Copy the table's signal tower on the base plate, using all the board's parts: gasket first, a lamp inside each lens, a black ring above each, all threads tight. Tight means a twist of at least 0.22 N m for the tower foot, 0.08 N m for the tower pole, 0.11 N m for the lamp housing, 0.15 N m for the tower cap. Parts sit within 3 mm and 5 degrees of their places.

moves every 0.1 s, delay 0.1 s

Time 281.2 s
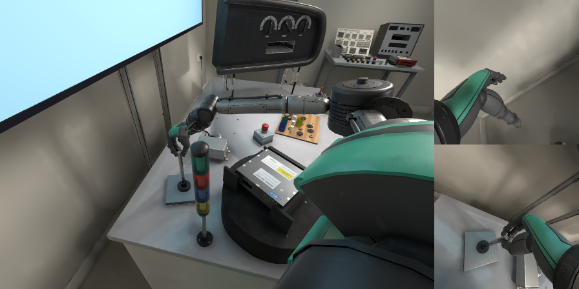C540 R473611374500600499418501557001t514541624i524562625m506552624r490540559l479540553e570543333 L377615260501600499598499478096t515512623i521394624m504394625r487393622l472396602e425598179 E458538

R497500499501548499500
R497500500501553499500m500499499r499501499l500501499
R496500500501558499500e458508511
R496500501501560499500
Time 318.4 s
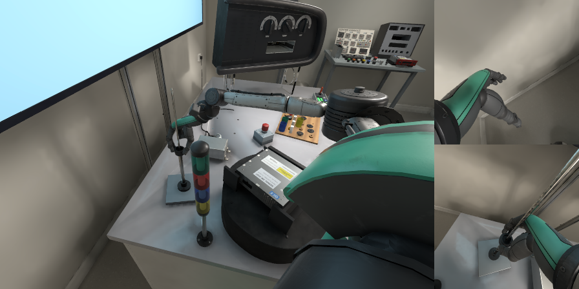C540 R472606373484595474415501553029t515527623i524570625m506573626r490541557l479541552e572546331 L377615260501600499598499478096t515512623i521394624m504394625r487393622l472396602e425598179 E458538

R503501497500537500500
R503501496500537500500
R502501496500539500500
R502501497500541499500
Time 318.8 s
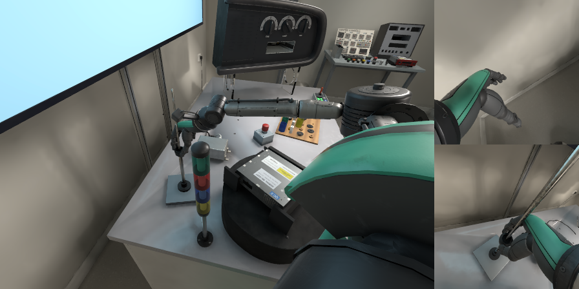C540 R472606372472595485453500588029t515528624i524571626m507574626r490542556l478542551e576544329 L377615260501600499598499478096t515512623i521394624m504394625r487393622l472396602e425598179 E458538

R502501496500545499500t502508498i499491498m499489497r500501499
R501501496500552499500
R500501495500557499500
R499501495500560498500
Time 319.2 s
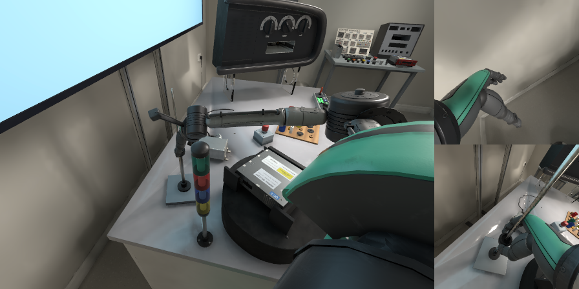C540 R472607373468595506521501598029t517528624i524570626m506573626r490543556l478542551e566550333 L377615260501600499598499478096t515512623i521394624m504394625r487393622l472396602e425598179 E458538

R499500495500554498500t499506498i499494498m500494498
R499500495500533498500t499502500i500499500m500499500
Rt499500500i500501500m500502500
R502500497500502499500t499499500i500501500m500502500
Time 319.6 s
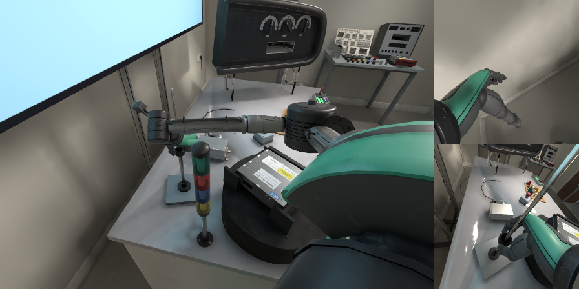C540 R472607372476595520565500576031t518527624i525572626m506574626r490543556l478542551e551556335 L377615260501600499598499478096t515512623i521394624m504394625r487393622l472396602e425598179 E458538

Rt499498500i499501500m500502500
Rt500497500i499501500m500502500
Rt500497500i499502500m500502500
Ri499502500m500501500
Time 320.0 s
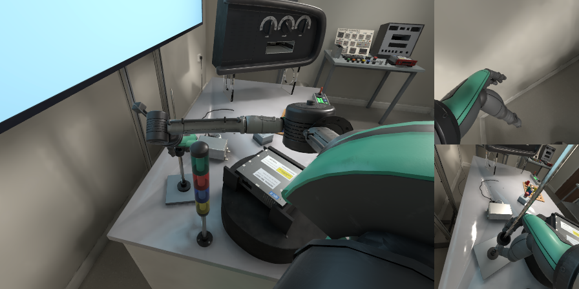C540 R472607372476595520565500576037t517524624i524575626m506576626r490543556l478542551e551556335 L377615260501600499598499478096t515512623i521394624m504394625r487393622l472396602e425598179 E458538

Rm500499500
Rt500499500
R500499500
Ri501499500
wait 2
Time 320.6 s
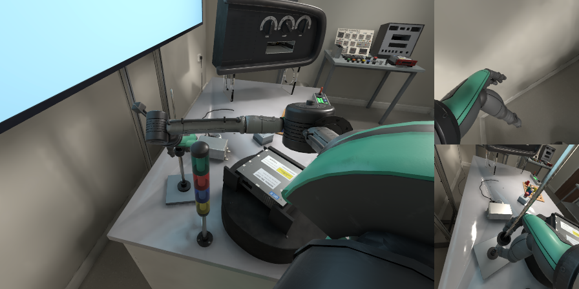C540 R472607372476595520565500576038t517523624i524576626m506575626r490543556l478542551e551556335 L377615260501600499598499478096t515512623i521394624m504394625r487393622l472396602e425598179 E458538

R501500501500477500500e525489499
R502500502499453500500
R504499503499441501500
R504499502500441501500
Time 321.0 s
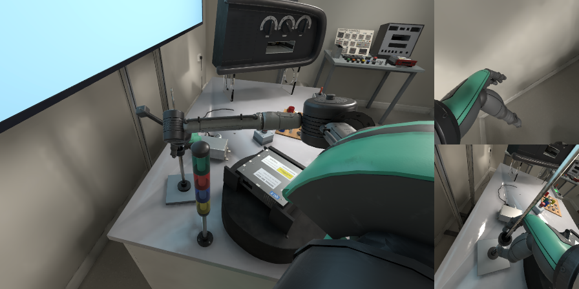C540 R472607372470595505520501598038t517522624i525576626m506576626r490543556l478542551e565550333 L377615260501600499598499478096t515512623i521394624m504394625r487393622l472396602e425598179 E458538

R502499502500446501500e537480488
R501499502500453501500
R500498503500458502500
R500499503500461502500
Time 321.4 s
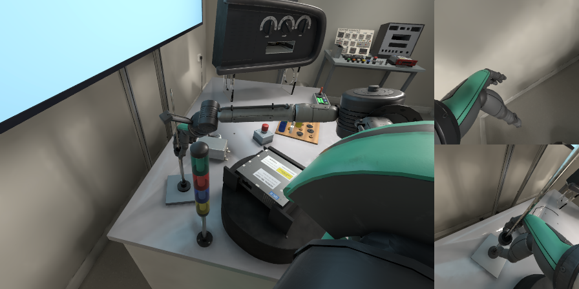C540 R472607372474595485454501589039t517522624i525576626m506576626r490543556l478542551e576545330 L377615260501600499598499478096t515512623i521394624m504394625r487393622l472396602e425598179 E458538

R500498503500463501500
R499498503500465501500
R498499503500463501500m500499499
R498499503500460501500
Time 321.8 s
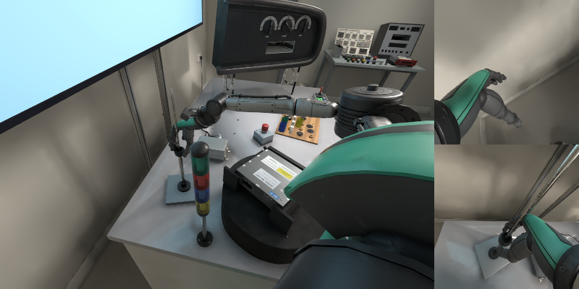C540 R472607373484595474416501555038t517523624i525576626m506576626r490543556l478542551e572546331 L377615260501600499598499478096t515512623i521394624m504394625r487393622l472396602e425598179 E458538

R497499502500458501500t498500500i499496499m500497499r500498507l501498506
R497499501500454501500t498503500i499492499m500492500r500498510l501497509
R497500501500448501500m500491500
R497499500499459501500t499503500i499500500m500501500
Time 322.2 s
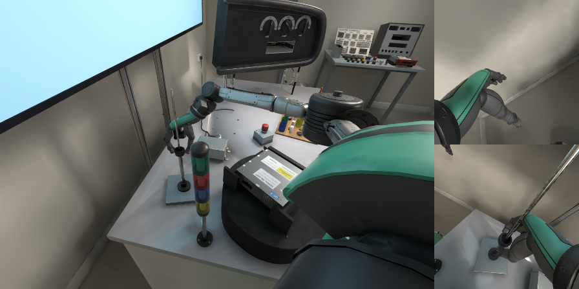C540 R472607374502595469400500493032t515524624i524571625m506571626r490540565l479539559e554552336 L377615260501600499598499478096t515512623i521394624m504394625r487393622l472396602e425598179 E458538

R499499499500480500500t500501500i500499500m500499499
Rt500507499i500497500m500498499r500500499l500501498
Rt501512497i500494498m500493498r500500497l501500497
Rt500510498i499495499m500494499l501500497
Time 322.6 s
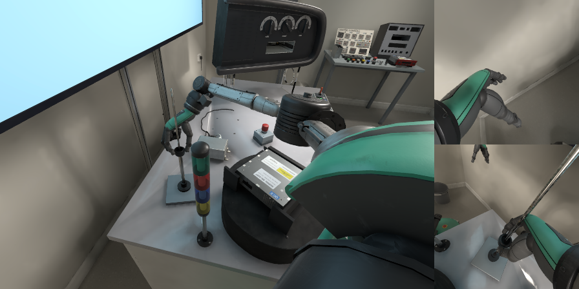C540 R472607374507595470403499476031t515525624i524569625m506571625r490541564l479539558e546552336 L377615260501600499598499478096t515512623i521394624m504394625r487393622l472396602e425598179 E458538

Rt500508498i499496499m500495499r500500497l501500497
R501501501500516499500r500500497
R503501500500538499500l500500498e552493494
R505500499500549500500r500501497l500500498
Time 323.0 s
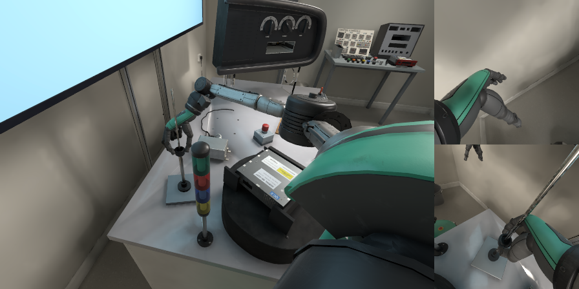C540 R472607374501595469400501499030t516524624i523569625m506570625r490540561l479539555e556551336 L377615260501600499598499478096t515512623i521394624m504394625r487393622l472396602e425598179 E458538

R505500498500547501500t500510498l500501498
R504501498500543500500t501511498i499495499m500493498r500501497l500501498
R503501498500540500500i499493499m500491498l500501498
R502501497500538500500m500491497r500501498
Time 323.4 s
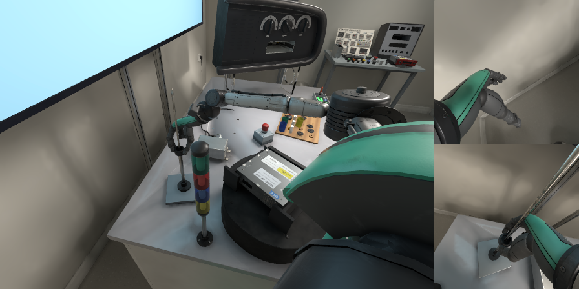C540 R472606373483595474418500557030t515526624i524570625m506572625r490542557l479540552e573546331 L377615260501600499598499478096t515512623i521394624m504394625r487393622l472396602e425598179 E458538

R502501497500536500500l500501499
R502501497500536499500r500501499
R502501496500538499500i499493498l500501499
R501501496500541499500
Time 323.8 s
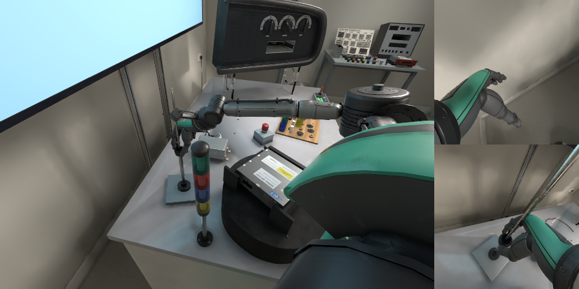C540 R472606373472595486456500590030t515526624i524570626m507572625r490543556l478541551e576545329 L377615260501600499598499478096t515512623i521394624m504394625r487393622l472396602e425598179 E458538

R501501496500546500500
R500501495500552499500
R499501495501558499500e453518514
R498501496501560499500e440519513
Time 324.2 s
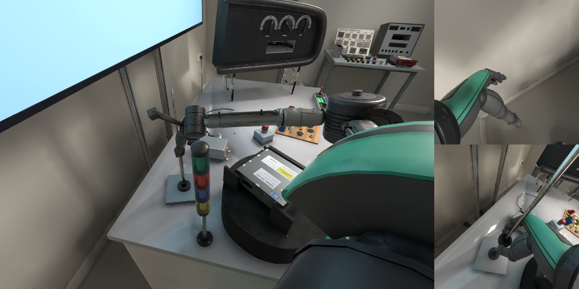C540 R472607373469595507525501597030t516526624i524570625m507572625r490543556l478542551e565550333 L377615260501600499598499478096t515512623i521394624m504394625r487393622l472396602e425598179 E458538

R498500496500550498500t500505499i499496499m499495499
R499500496500528498500t500501500i500500501m500500501
R500500497500510499500t500499500i500501500m500501500
Ri500501500m500501500
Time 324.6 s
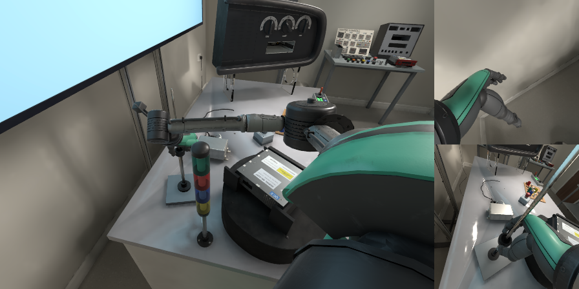C540 R472607373476595521565500576032t516525624i524572626m507573626r490543556l478542551e551555335 L377615260501600499598499478096t515512623i521394624m504394625r487393622l472396602e425598179 E458538

Rt500498499i500502499m500502499
Rt500497500i500502500m500503500
Ri500502500
Rm501500500
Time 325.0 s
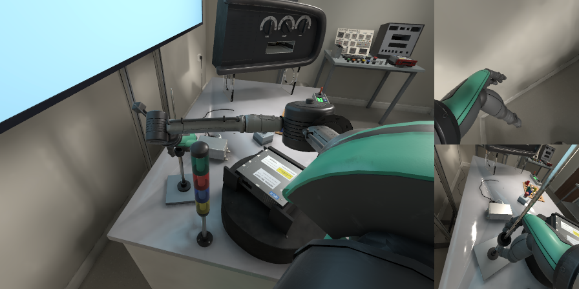C540 R471607373476595521565500576037t516523624i524575625m507576625r490543556l478542551e550555335 L377615260501600499598499478096t515512623i521394624m504394625r487393622l472396602e425598179 E458538

Rm500499500
Rt500498500r500499501l500499501
Rt499498500i500499500r500497503
Rt499498500r500498506l501498505
Rl501499504
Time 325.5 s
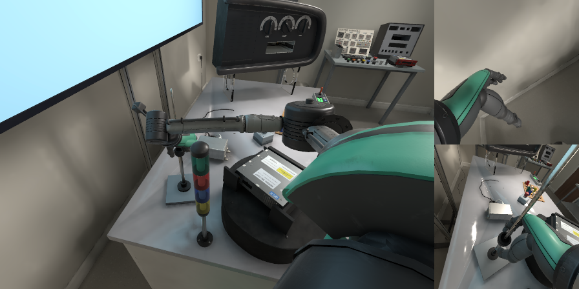C540 R471607373476595521565500576040t516520624i524575625m507575626r490540559l478540553e550555335 L377615260501600499598499478096t515512623i521394624m504394625r487393622l472396602e425598179 E458538

R500500500500489500500r500500503
R502500501499467500500t500499500r500500502l500500502
R504500502499449500500r500500502
R504499502500441501500r500500502l500500502
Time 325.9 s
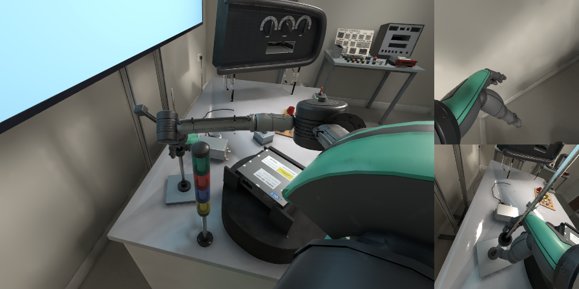C540 R472607373471595509532500595041t515519624i524575626m507575626r490540563l478540557e562552334 L377615260501600499598499478096t515512623i521394624m504394625r487393622l472396602e425598179 E458538

R503499502500442501500
R502499503500449501500r500500501l500500501e531480490
R500499503500455501500
R499498503499459502500i499499500
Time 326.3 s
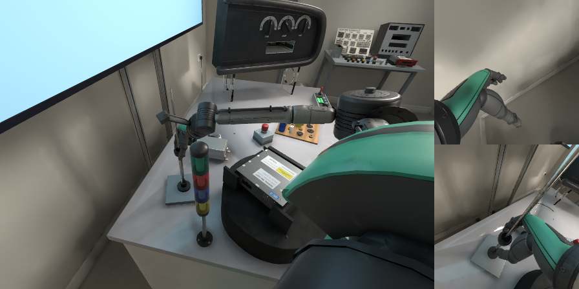C540 R472607373473595488461501592041t515519624i524575626m507576626r490540565l478540558e575545330 L377615260501600499598499478096t515512623i521394624m504394625r487393622l472396602e425598179 E458538

R500499503499462502500l501500501
R500498503500464501500m500499499
R499498503500465501500
R498499502500462501500
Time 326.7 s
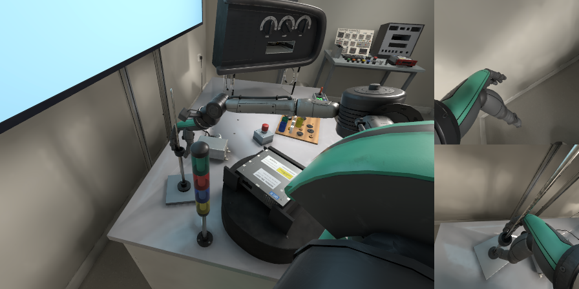C540 R472607373482595475420501560041t515519624i523575626m506575625r490540565l479540559e573545331 L377615260501600499598499478096t515512623i521394624m504394625r487393622l472396602e425598179 E458538

R498499502500460501500m500499500
R497500501500456501500t500503500i500495499m500497500r500500501l500499501
R497499502500451501500t500504501i500494500m500501501
R497499501500450501500t500504500e436507511
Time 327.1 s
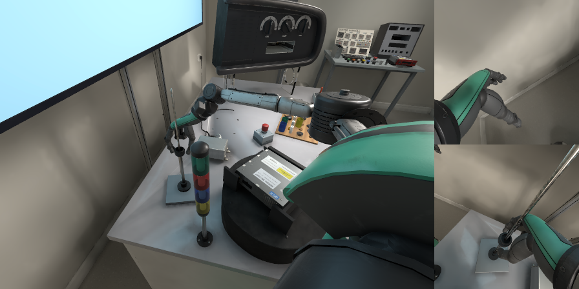C540 R472607374499595469400500504037t516521624i523572625m506574625r490540566l479539559e557551335 L377615260501600499598499478096t515512623i521394624m504394625r487393622l472396602e425598179 E458538

R498499500500467500500t499504500i500501500m500502500
R500499500500487500500t499505500
Rt500502499i500497499m500498499
Rt500507498i500493499m500495499r500500498l500501499
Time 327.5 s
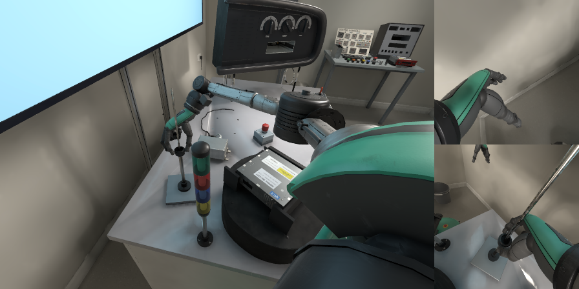C540 R472607374507595470403499474034t515525625i523572625m506575625r490540566l479539560e546551337 L377615260501600499598499478096t515512623i521394624m504394625r487393622l472396602e425598179 E458538

Rt501512497i500491499m500493499r500500497l501500497
R500501500500505499500t501510498l501500497
R501501500500525499500t501510498r500500497l501500497
R504501500501544499500t501508498m500498499r500500497l501500497
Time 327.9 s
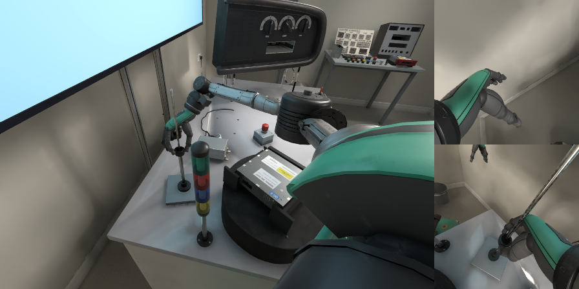C540 R472607374504595469401500487030t516525624i524569625m507571625r490540563l479539556e551551336 L377615260501600499598499478096t515512623i521394624m504394625r487393622l472396602e425598179 E458538

R505500499501549500500t500511498r500500497
R504500498500546501500t500512497m499497499r500500497l500500498e547484488
R503501498500542500500t501512497i498491498m499494499r500500497l500500498
R502501498500539500500l500501498
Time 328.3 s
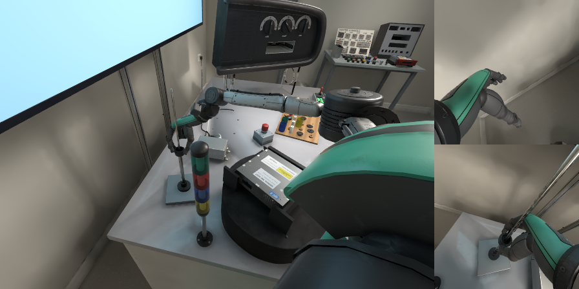C540 R472607374485595473413501550029t515527624i525570626m506573625r491540559l479539553e571546332 L377615260501600499598499478096t515512623i521394624m504394625r487393622l472396602e425598179 E458538

R502501498500537500500r499501498
R502501497500536500500l500501499
R502501497501537500500
R501501497501540499500
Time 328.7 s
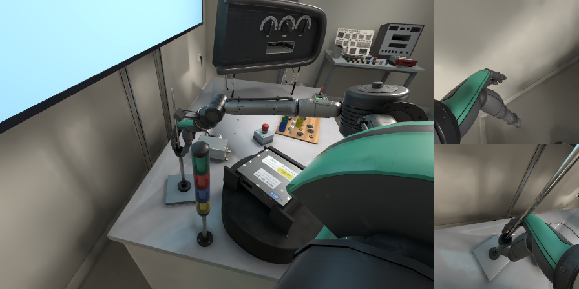C540 R472607373473595484449500586029t515527624i524570626m506573625r490540557l479540552e576544330 L377615260501600499598499478096t515512623i521394624m504394625r487393622l472396602e425598179 E458538

R501501497500542499500t502510498r500502499l500501499
R500501497500548499500
R500501496500555499500
R499501496501560499500
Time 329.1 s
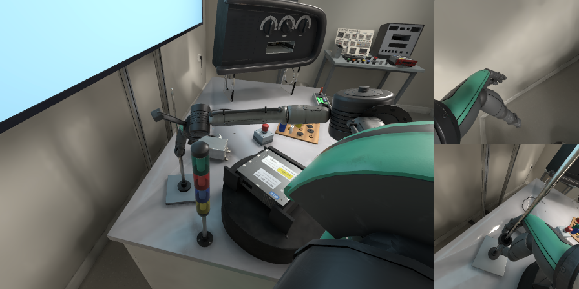C540 R472607373469595503512501599029t516527624i524570626m506572625r490542556l478541551e567548333 L377615260501600499598499478096t515512623i521394624m504394625r487393622l472396602e425598179 E458538

R498501496501559499500t501509498i498492498m500495498r500501500
R498500496501542499500t500504499i499497499m500498499e454513507
R499500497500520499500t499500500i500501500m500501500r500499500
Rt499499500i500501500m500501500r500499500
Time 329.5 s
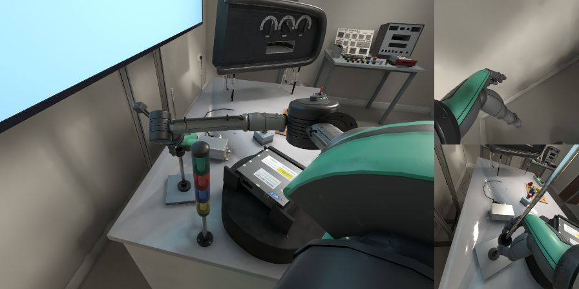C540 R472606373476595521565500576031t516526624i524571626m506573625r490542556l478541551e551553335 L377615260501600499598499478096t515512623i521394624m504394625r487393622l472396602e425598179 E458538

Rt500498500i500501500m500502500
Rt500497500i500502500m500502500
Rt500496500i500503500m500504500
Rm500501500
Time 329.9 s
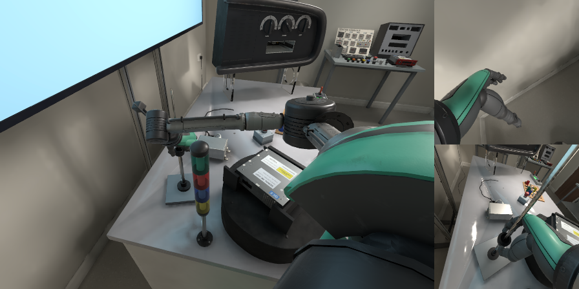C540 R471607373476595521565500576037t516523624i524574626m506576625r490542556l478541551e550553336 L377615260501600499598499478096t515512623i521394624m504394625r487393622l472396602e425598179 E458538

Rm500499500
Rt500498500r500500503l500500502
Rt500498500r500499504l500499503
Rr500497504l501498506
Rt500498500i499499499r500499506l500499504
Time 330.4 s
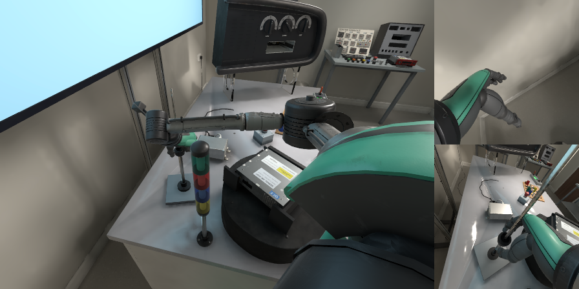C540 R471607373476595520565500576040t516520624i524576626m506575625r490541559l478540553e550553336 L377615260501600499598499478096t515512623i521394624m504394625r487393622l472396602e425598179 E458538

Rl500500503
Rl500500502
R500500500500498500500r500500502
R501500501500481500500
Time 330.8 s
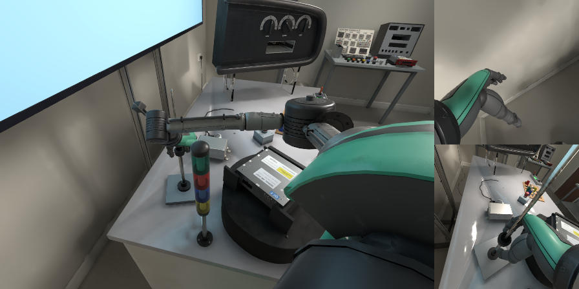C540 R471607373476595520565500576041t515519624i523575625m506575625r490540565l478540558e550553336 L377615260501600499598499478096t515512623i521394624m504394625r487393622l472396602e425598179 E458538

R503500502500459500500l501500501
R504500503499444500500
R504499502499440501500
R503498502500445501500e540480487
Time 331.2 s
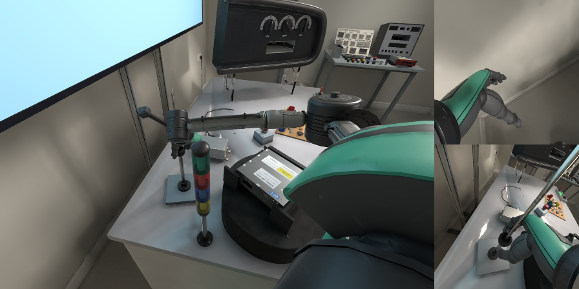C540 R472607373470595503514501599041t515519624i523575625m506575625r490540566l479539559e569548332 L377615260501600499598499478096t515512623i521394624m504394625r487393622l472396602e425598179 E458538

R501499502500452501500
R500499503500457501500
R500499503500460502500
R500498503500463502500m500499500
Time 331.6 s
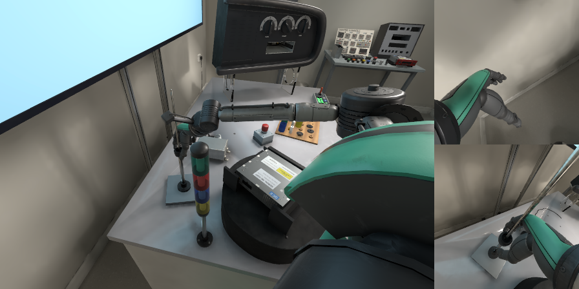C540 R472608373475595484449501586042t515519624i523575625m506576625r490540566l479540559e575544330 L377615260501600499598499478096t515512623i521394624m504394625r487393622l472396602e425598179 E458538

R499498504500465502500i500499501
R498499503500464501500
R498499503500461501500
R497499501500458501500i500498500
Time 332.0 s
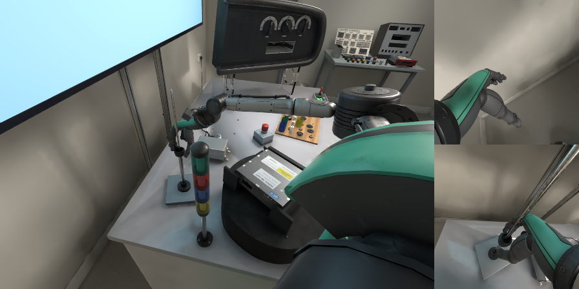C540 R472608374485595473414501551041t515519624i523575626m506575625r490540566l479540559e569547332 L377615260501600499598499478096t515512623i521394624m504394625r487393622l472396602e425598179 E458538

R497499501500454501500t500506500i500493499m500495500
R497500501500448501500t500509500
R497499501500456501500t499504500i500499500m500498500
R499499499500476500500t499500500m500502500
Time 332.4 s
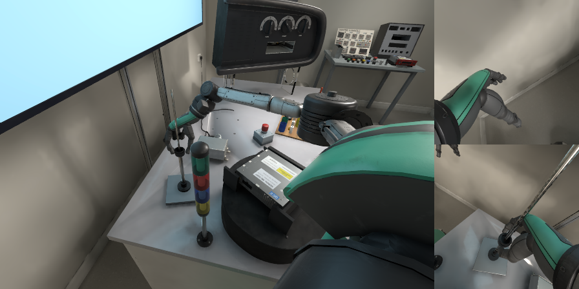C540 R472607374503595469401499487032t515524624i524571625m506572625r490540566l479540559e548552336 L377615260501600499598499478096t515512623i521394624m504394625r487393622l472396602e425598179 E458538

Rt500504499i500498499m500498499
Rt500510498i500494499m500494499r500500497l500500498
Rt501512497m500493498
Ri499494499r500500497l500500497
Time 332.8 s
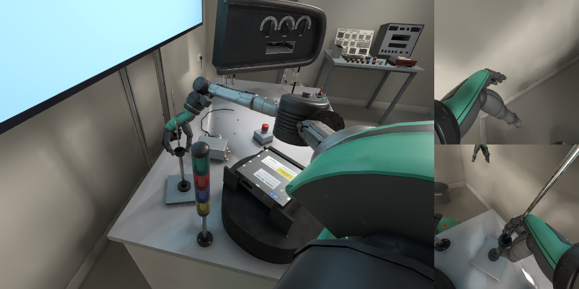C540 R472607374507595470403500475031t515525624i524570625m506571625r490540564l479540558e546552337 L377615260501600499598499478096t515512623i521394624m504394625r487393622l472396602e425598179 E458538

R501500501500512499500t501511498i499493499m500493498r500500497e518496500
R503500500500533499500r500500497l501501498
R504500499500547500500t501513497r500500497l501501498
R505500498500548501500i499493498r500500497l500501498
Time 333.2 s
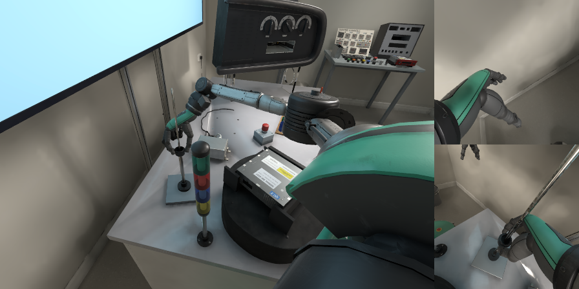C540 R472607374503595469400501494030t515524624i524569626m506570625r491540561l479540555e554550336 L377615260501600499598499478096t515512623i521394624m504394625r487393622l472396602e425598179 E458538

R504501498500545500500m500493498l500500498
R503501498500542500500r499501498l500500498
R502500498501539500500
R502500497500536500500
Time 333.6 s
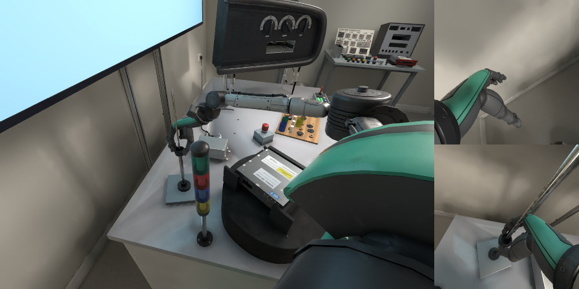C540 R472607374482595475420500560030t515526624i524570625m506571625r490540558l479541552e574545331 L377615260501600499598499478096t515512623i521394624m504394625r487393622l472396602e425598179 E458538

R502501496500536500500r500501499l500501499
R502501496500538499500
R501500496500540499500
R500500496500544499500i498491498r500501499
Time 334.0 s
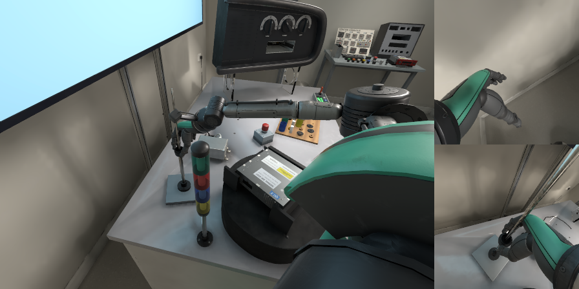C540 R472607373473595485454500589030t515526624i524570625m506572625r490541557l478542551e576544329 L377615260501600499598499478096t515512623i521394624m504394625r487393622l472396602e425598179 E458538

R500501496501551500500e471511511
R499500496501557499500e456515514
R498500496501560499500e443518514
R497500496500554499500t501507499i499494499m500495499r500501500
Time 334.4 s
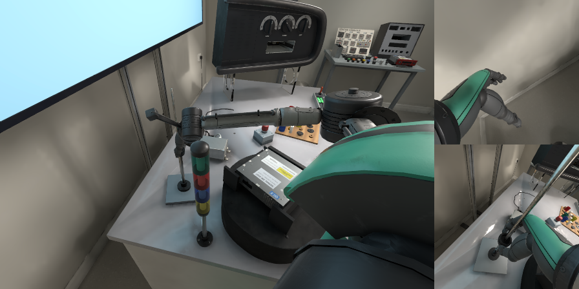C540 R472607373470595509530500595030t516526624i524571625m506571625r490542556l478542551e560551335 L377615260501600499598499478096t515512623i521394624m504394625r487393622l472396602e425598179 E458538

R498500497500533499500t500502500i500499500m500499500r500501500
R499500497500513499500t500499500i500501500m500501500r500499500
Ri500501500m500501500r500499500
Rt500498500i500502500m500502500
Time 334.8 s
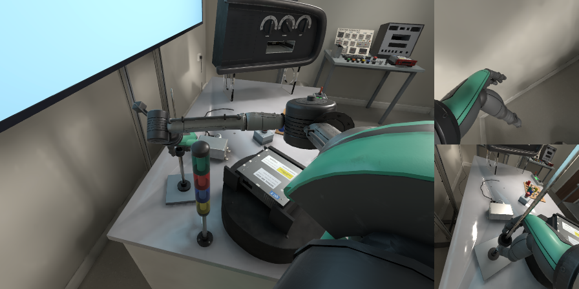C540 R471607373476595521565500576033t515525624i524573626m506573626r490542556l478542551e550554336 L377615260501600499598499478096t515512623i521394624m504394625r487393622l472396602e425598179 E458538

R500500499t500497500i500502500m500502500
Ri500502500m500502500
hold
Rm500499500
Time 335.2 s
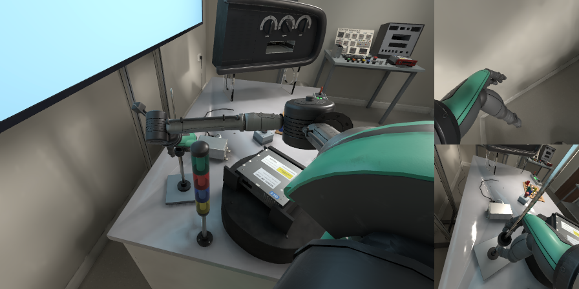C540 R471607373477595520565500576038t515522624i524575626m506576626r490542556l478542551e550554336 L377615260501600499598499478096t515512623i521394624m504394625r487393622l472396602e425598179 E458538

hold
Rt500498500i500499500r500499502l500499501
hold
Rl500500501
Rr500500501l500500501
hold
R501500500500493500500
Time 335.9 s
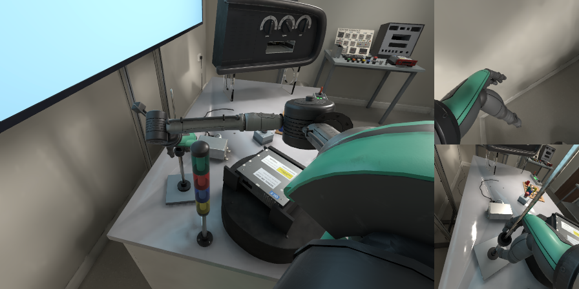C540 R471607373477595520565500576039t515520624i524575626m506575626r490541559l478541553e550554336 L377615260501600499598499478096t515512623i521394624m504394625r487393622l472396602e425598179 E458538

R502500502500472500500l501500501
R503500502500452500500
R504499502500442501500m500500499
R503499502499442501500e549479486
